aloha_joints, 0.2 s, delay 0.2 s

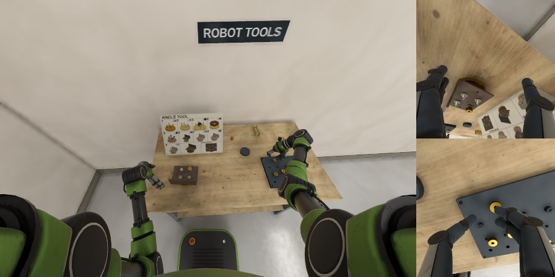R joints 31 33 56 38 -104 71, 590 -446 71, 0 0 -100, -12 -99 0, 31, tips 0 -25 146, 12 24 146, -12 24 146. L joints 20 -13 119 5 -64 -165, 447 305 98, 13 -22 -97, 86 50 0, 126, tips 0 75 145, 12 -74 147, -12 -74 147. Torso joints 707. Base. Head 0 52. Camera 109 -1 887, 62 0 -79, 0 -100 0
[0.348, -0.228, 2.078, 0.090, -1.113, -2.873, 1.00, 0.000, 0.075, 0.145, 0.012, -0.074, 0.147, -0.012, -0.074, 0.147, 0.535, 0.579, 0.982, 0.660, -1.821, 1.242, 0.25, 0.000, -0.025, 0.146, 0.012, 0.024, 0.146, -0.012, 0.024, 0.146, 0.707, 0.000, 0.000, 0.000, 0.001, 0.901]

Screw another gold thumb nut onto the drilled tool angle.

[0.347, -0.229, 2.078, 0.090, -1.113, -2.873, 1.00, 0.000, 0.075, 0.145, 0.012, -0.074, 0.147, -0.012, -0.074, 0.147, 0.565, 0.638, 0.832, 0.637, -1.764, 1.160, 0.25, 0.000, -0.025, 0.145, 0.012, 0.024, 0.146, -0.012, 0.024, 0.146, 0.707, 0.000, 0.000, 0.000, -0.001, 0.901]
